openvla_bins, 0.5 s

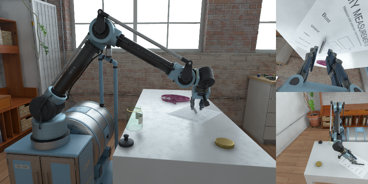R 345 76 1081, 10 58 81, -99 -4 14, 36. Camera 346, 1 -98 -20

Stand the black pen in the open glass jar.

128 136 128 128 129 128 76
